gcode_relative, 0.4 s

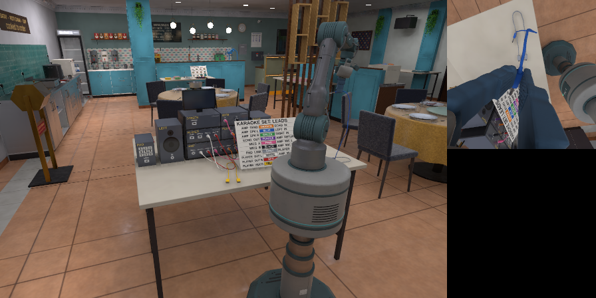R 414 -372 1262, 5 3 -100, -91 42 -4, 10. Base. Camera -1010 593 1511, 92 -18 -36, -19 -98 -1

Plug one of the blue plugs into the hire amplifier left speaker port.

G91 G1 X-12.1 Y-1.5 Z19.0 A0.0 B0.0 C0.0 S0.1
